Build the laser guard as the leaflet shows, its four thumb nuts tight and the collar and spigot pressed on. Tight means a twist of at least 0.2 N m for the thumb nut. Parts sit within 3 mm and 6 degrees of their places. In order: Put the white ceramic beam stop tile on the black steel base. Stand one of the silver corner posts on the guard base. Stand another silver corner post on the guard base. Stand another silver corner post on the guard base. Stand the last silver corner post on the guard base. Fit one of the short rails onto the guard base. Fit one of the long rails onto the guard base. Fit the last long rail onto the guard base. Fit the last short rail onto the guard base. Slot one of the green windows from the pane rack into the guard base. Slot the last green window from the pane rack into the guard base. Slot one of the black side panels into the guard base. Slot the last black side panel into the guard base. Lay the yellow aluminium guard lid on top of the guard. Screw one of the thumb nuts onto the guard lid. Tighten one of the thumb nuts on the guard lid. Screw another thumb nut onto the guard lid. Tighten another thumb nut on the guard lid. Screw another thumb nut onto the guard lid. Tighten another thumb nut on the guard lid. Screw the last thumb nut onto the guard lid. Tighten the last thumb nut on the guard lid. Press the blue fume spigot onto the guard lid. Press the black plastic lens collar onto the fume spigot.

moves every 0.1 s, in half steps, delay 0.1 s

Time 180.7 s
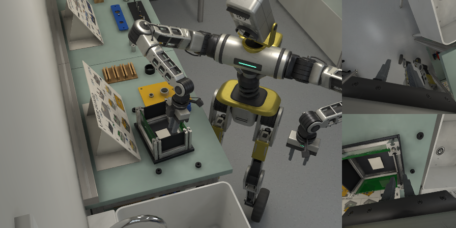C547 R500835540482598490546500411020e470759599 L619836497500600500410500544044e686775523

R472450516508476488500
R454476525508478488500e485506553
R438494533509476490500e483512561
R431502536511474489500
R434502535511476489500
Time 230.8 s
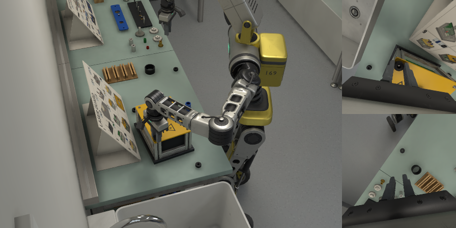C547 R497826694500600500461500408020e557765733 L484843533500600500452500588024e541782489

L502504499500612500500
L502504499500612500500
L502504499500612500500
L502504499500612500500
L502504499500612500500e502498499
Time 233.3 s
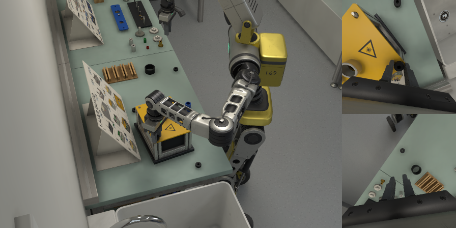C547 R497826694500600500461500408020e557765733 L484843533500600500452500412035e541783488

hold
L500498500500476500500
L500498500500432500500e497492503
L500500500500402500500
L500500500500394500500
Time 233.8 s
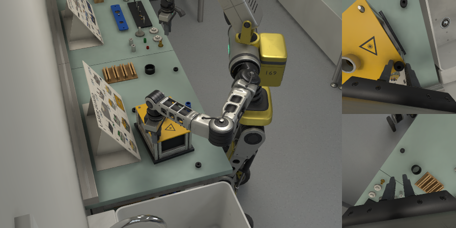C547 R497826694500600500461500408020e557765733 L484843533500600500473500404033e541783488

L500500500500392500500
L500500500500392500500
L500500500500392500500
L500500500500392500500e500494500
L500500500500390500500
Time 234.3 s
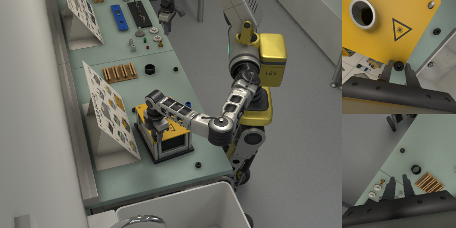C547 R497826694500600500461500408020e557765733 L484843533500600499565500424033e541783489

L500498500500390500500
L500500500500416500500
L500500500500458500500
hold
hold
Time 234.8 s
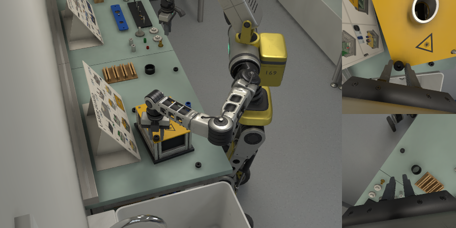C547 R497826694500600500461500408020e557765733 L484843533500600499600499493033e540783489

L500500500500502500467
hold
hold
hold
L500500500500524500500
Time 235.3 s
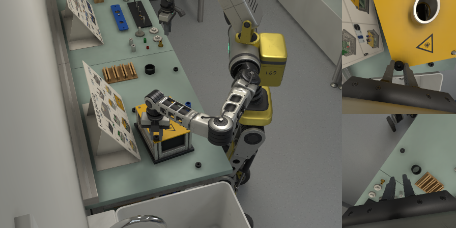C547 R497826694500600500461500408020e557765733 L484843533500600499600500493024e540783489

L500502500500566500500
L500502500500600500500e502496499
L502504499500612500500
L500504500500612500500
L500502500499612498500
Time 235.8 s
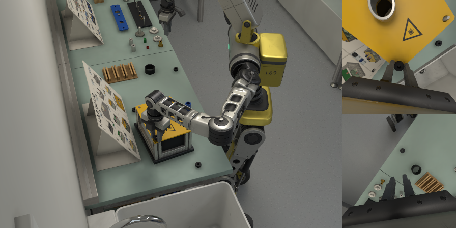C547 R497826694500600500461500408020e557765733 L484843533499600499572500431025e541782489

L500502500499612498500
L500502500500612500500e502500499
L500502500500612500500
L500502500500612500500
L500502500500588500500
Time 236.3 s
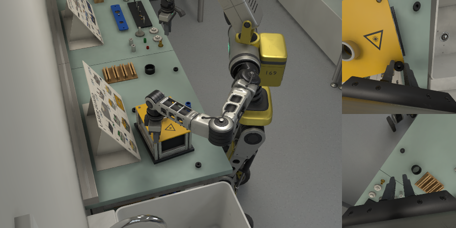C547 R497826694500600500461500408020e557765733 L484843533500600500480500402025e541783488

L500500500500546500500
hold
hold
L500500500500502500515
hold
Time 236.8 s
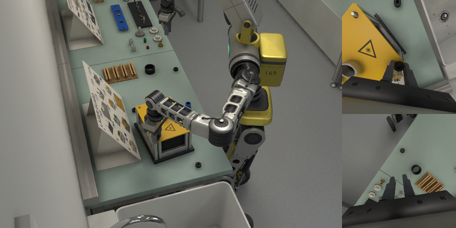C547 R497826694500600500461500408020e557765733 L484843533500600500453500412025e541784488

hold
hold
L500498500
L500484500
L499466503e499484503
L497448510500494500500
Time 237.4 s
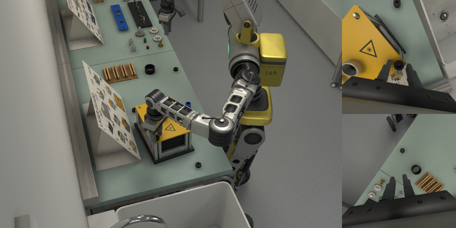C547 R497826694500600500461500408020e557765733 L484841533500600500452500412040e541783488

L491438521500486500500
L481452549500478500500
L469474579500472500500
L463496597499470498500
L460508604500468500500
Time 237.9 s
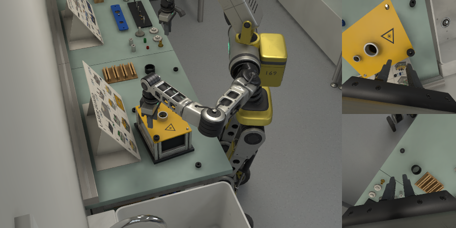C547 R497826694500600500461500408020e557765733 L479830546500600500469500405040e533777494

L460514604500466500500e424478574
L461514606501466502500
L458514605501468502500
L459514607503468501500
L460514604503466501500
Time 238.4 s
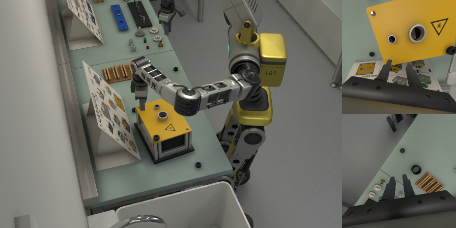C547 R497826694500600500461500408020e557765733 L468833574500600499498499400040e513772514

L462518604500466500500
L460532600500468500500e460508600
L464548592501468502503e467520595
L472572569501466502500
L479592549501466502500
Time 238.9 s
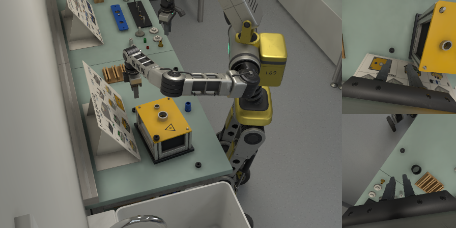C547 R497826694500600500461500408020e557765733 L459842600500600499529499404043e501775540

L485604527501468502500
L493602514501472502500
L497578503501480502500
L499550498501490502500
L499524498
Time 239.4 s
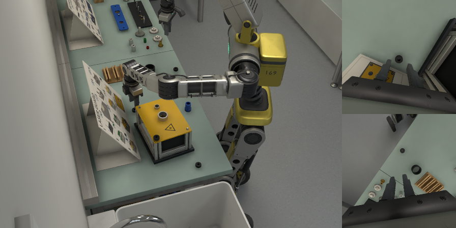C547 R497826694500600500461500408020e557765733 L456866606500600500551499414043e498789551

hold
L500502500
hold
hold
L500508500
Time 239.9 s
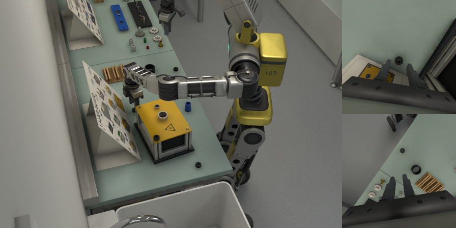C547 R497826694500600500461500408020e557765733 L456868606500600500552500414043e498790551

L500518500
L500528500
L500532500
L500528500
L499520498
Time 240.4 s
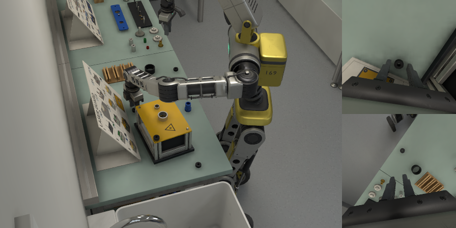C547 R497826694500600500461500408020e557765733 L456874606500600500552500414043e498793552

L500510500
L500504500
hold
L500500500501500497460
L500500500501500497460
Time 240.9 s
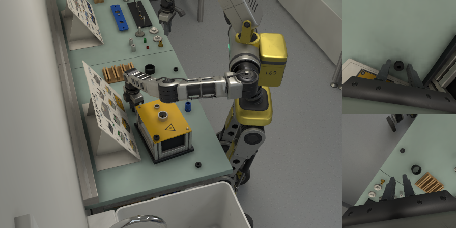C547 R497826694500600500461500408020e557765733 L456876606500600500552500414040e498795553

L500500500500500500475
hold
hold
hold
L500486500
L500466500
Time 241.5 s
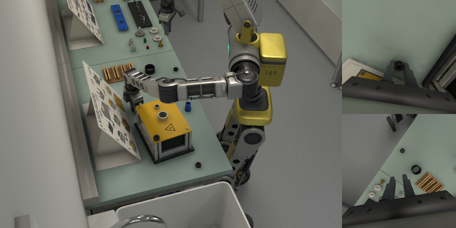C547 R497826694500600500461500408020e557765733 L456876606500600500552500414024e498795553

L500438500500494500500
L501418497500486500500
L503404490500476500500e501438482
L507400480499468498500
L512406461499464498500
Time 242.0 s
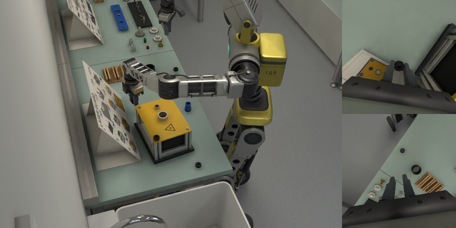C547 R497826694500600500461500408020e557765733 L456859605500600500560500420024e498785549

L519418445500464500500
L522426431500464500500
L524432426501466497500
L522442431501468497500
L519456439499472498500
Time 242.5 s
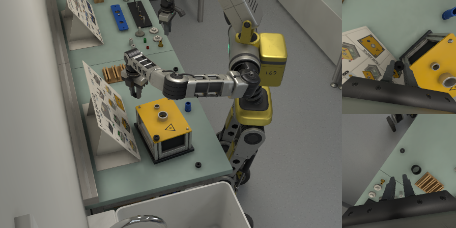C547 R497826694500600500461500408020e557765733 L461837590500600500583500444024e504772532

L514490455499478498500
L510522470500482500500
L504538483500488500500
L500534496500494500500
L500522500
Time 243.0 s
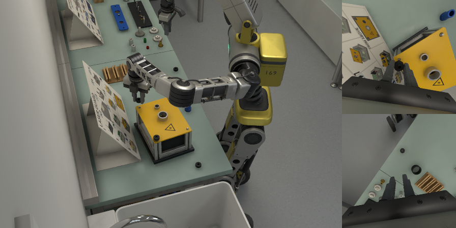C547 R497826694500600500461500408020e557765733 L465836579500600501592500461024e508771522

hold
hold
hold
L500506500500498500500
L500514500
L501518497
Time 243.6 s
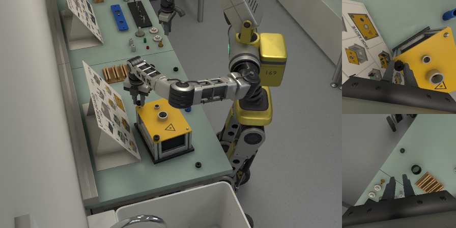C547 R497826694500600500461500408020e557765733 L465839579500600501593500462024e508772522

L500516500498500501500
L500510500
hold
hold
L500500500500542500500e502496499
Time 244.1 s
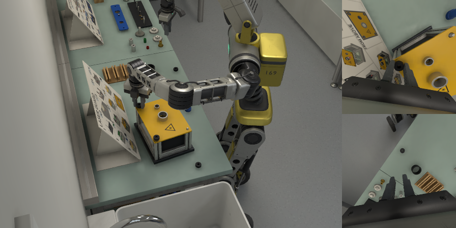C547 R497826694500600500461500408020e557765733 L465842579500600500593500463024e507773522

L500502500500586500500
L500502500500604500500
L500502500500606500500
L500502500500606500500
L500502500500604500500e498506501
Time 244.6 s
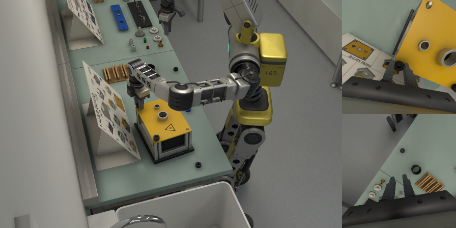C547 R497826694500600500461500408020e557765733 L465842579500600500548500412024e507775522

L500502500500604500500
L500502500500606500500
L500502500500606500500
L500502500498598501500
L500502500498562501500e499498503
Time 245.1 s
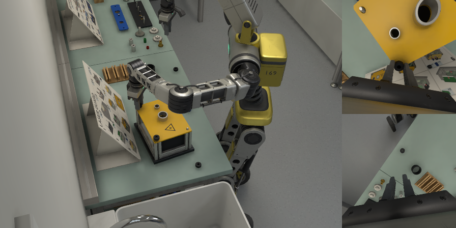C547 R497826694500600500461500408020e557765733 L465842579500600500454500411024e507777521

L500500500500524500500
hold
hold
L500500500498500501510
L500500500500500500509
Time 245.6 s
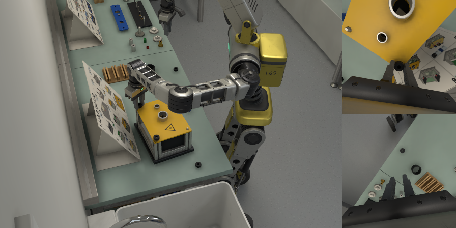C547 R497826694500600500461500408020e557765733 L465842579500600500432500427024e507777521

hold
hold
L500500500500492500500
L500500500498454501500
L500500500498412501500
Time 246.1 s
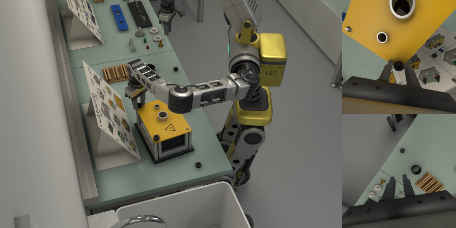C547 R497826694500600500461500408020e557765733 L465842579500600500433500426033e507777521

L500500500500392500500
L500500500502388499500e501490502
L500500500500388500500
L500500500500388500500
L500500500500388500500
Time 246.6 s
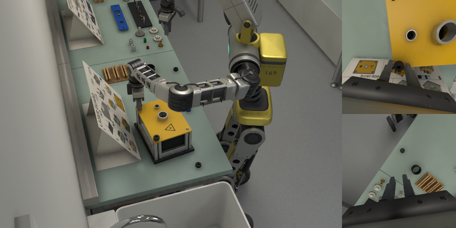C547 R497826694500600500461500408020e557765733 L465842579500600500519500402033e507775522

L500500500500386500500e503488501
L500500500500386500500
L500500500500388500500
L500500500500388500500
L500500500500388500500e501486504
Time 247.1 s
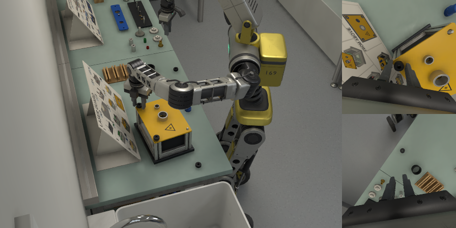C547 R497826694500600500461500408020e557765733 L465842579500600500594500467033e507773523

L500500500500388500500
L500500500500388500500
L500500500500388500500
L500500500500388500500e503480507
L500500500500388500500
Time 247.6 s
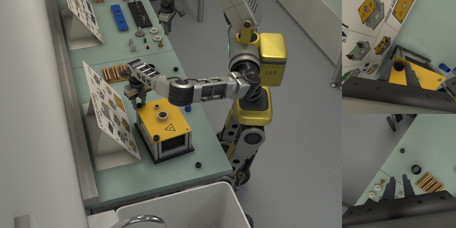C547 R497826694500600500461500408020e557765733 L465842579500600500577500564033e508770523

L500500500498388501500
L500500500500388500500
L500500500500388500500
L500500500500388500500
L500498500500388500500e502482510
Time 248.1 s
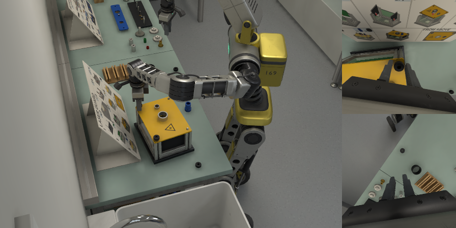C547 R497826694500600500461500408020e557765733 L465842579500600500485500599033e508766525

L500500500500388500500
L500500500500386500500e500496504
L500500500500388500500
L500500500500388500500
L500500500500388500500
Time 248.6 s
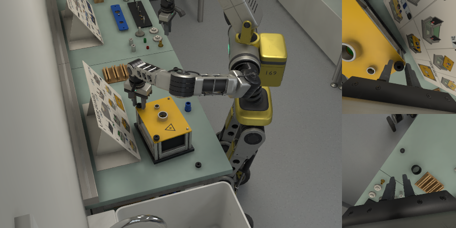C547 R497826694500600500461500408020e557765733 L465842579500600500404500527033e509763527

L500500500500394500500
L500500500500434500500
L500500500500476500500
hold
L500500500500500500467
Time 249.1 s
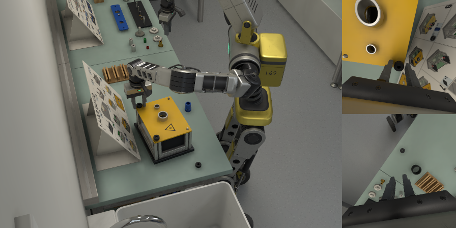C547 R497826694500600500461500408020e557765733 L465842579500600500405500467033e509761528

hold
hold
hold
L500500500500508500500
L500500500500546500500
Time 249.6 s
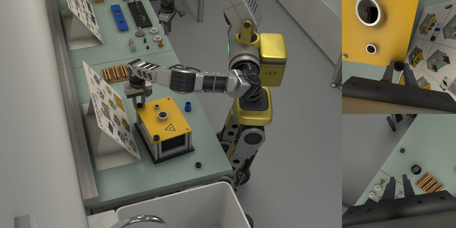C547 R497826694500600500461500408020e557765733 L465842579500600500405500468025e509761528

L500500500500588500500
L500500500500608500500
L500500500500612500500
L500500500500612500500
L500500500500612500500
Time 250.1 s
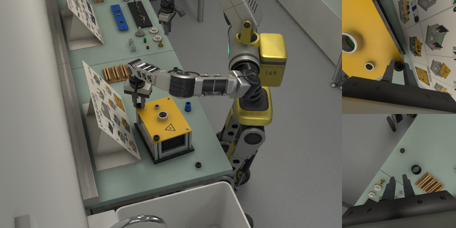C547 R497826694500600500461500408020e557765733 L465842579500600500408500540025e508765526

L500500500500612500500e499508496
L500500500500612500500
L500500500500612500500
L500500500500614500500
L500500500500614500500
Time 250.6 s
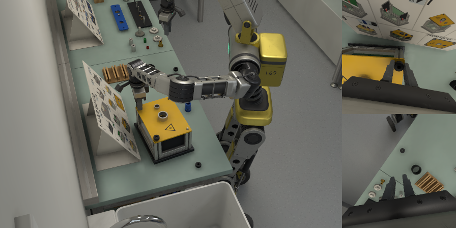C547 R497826694500600500461500408020e557765733 L465842579500600500487500599025e508768524

L500500500500612500500
L500500500500612500500
L500500500500612500500e499506498
L500500500500612500500
L500500500500612500500
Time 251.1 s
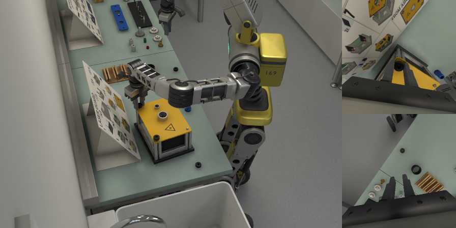C547 R497826694500600500461500408020e557765733 L465842579500600500579500562025e507772523

L500500500500614500500
L500500500500614500500
L500500500500612500500e501504497
L500500500500612500500
L500500500500612500500
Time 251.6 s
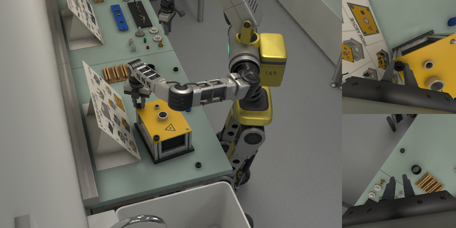C547 R497826694500600500461500408020e557765733 L465842579500600500593500464025e507775522

L500500500500612500500
L500500500500612500500e498504501
L500500500500614500500
L500500500500614500500
L500500500500612500500
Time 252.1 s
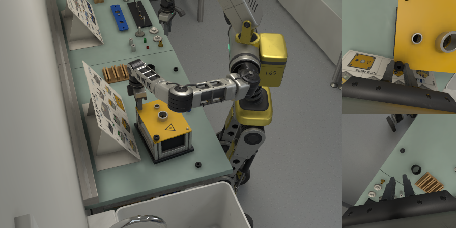C547 R497826694500600500461500408020e557765733 L465842579500600500516500401025e507777522

L500500500500612500500
L500500500500606500500e500500500
L500500500500566500500
L500500500500524500500
hold
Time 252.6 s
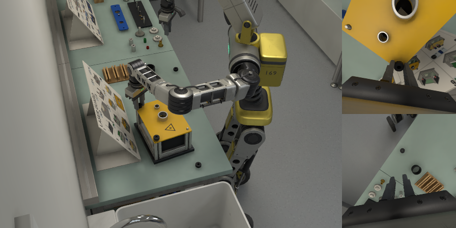C547 R497826694500600500461500408020e557765733 L465842579500600500433500426025e507778521

hold
L500500500500500500510
L500500500500500500508
hold
hold
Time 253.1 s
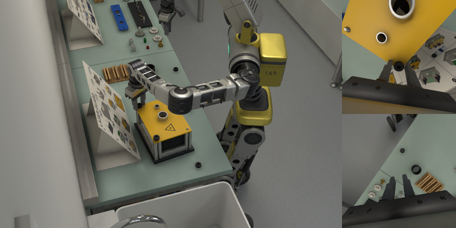C547 R497826694500600500461500408020e557765733 L465842579500600500431500427033e507778521

L500500500500492500500
L500500500500454500500
L500500500500414500500
L500500500500392500500
L500500500500388500500
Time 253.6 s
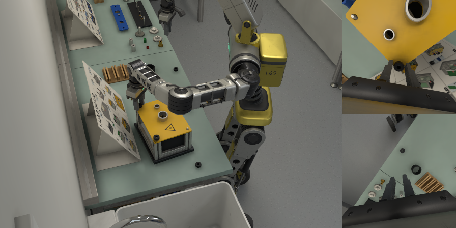C547 R497826694500600500461500408020e557765733 L465842579500600500458500409033e507778521

L500500500500388500500e501490502
L500500500500388500500
L500498500500388500500
L500500500500388500500
L500500500500388500500e503488501
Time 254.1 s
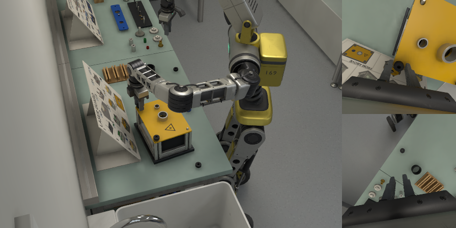C547 R497826694500600500461500408020e557765733 L465842579500600500557500418033e507776522

L500500500501388502500
L500500500501388502500
L500500500500388500500
L500500500500388500500e501486504
L500500500500388500500
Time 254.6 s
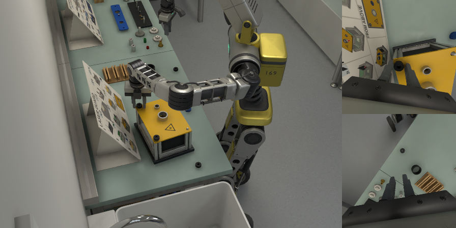C547 R497826694500600500461500408020e557765733 L465842579500600500600500506033e507774522

L500500500500388500500
L500500500500388500500
L500500500500388500500e501488504
L500500500500388500500
L500500500500388500500
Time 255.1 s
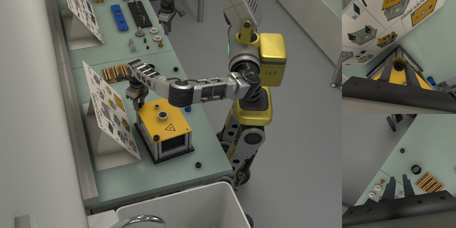C547 R497826694500600500461500408020e557765733 L465842579500600500546500589033e508771523

L500500500500388500500e502484506
L500500500500388500500
L500500500500388500500
L500500500500388500500
L500500500500388500500e502480510
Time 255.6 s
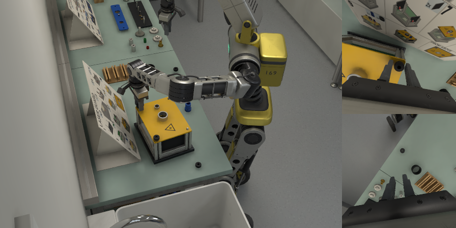C547 R497826694500600500461500408020e557765733 L465842579500600500447500585033e508767525

L500500500500388500500
L501498502500388500500
L500500500500388500500
L500500500500394500500
L500500500499432498500
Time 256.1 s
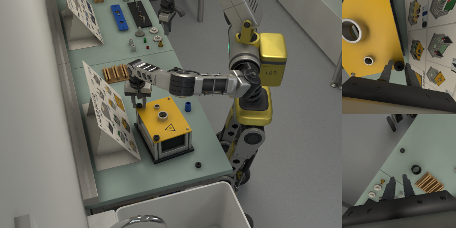C547 R497826694500600500461500408020e557765733 L465842579500600500400500498033e508763527

hold
hold
L502500499500500500467
hold
L500500500
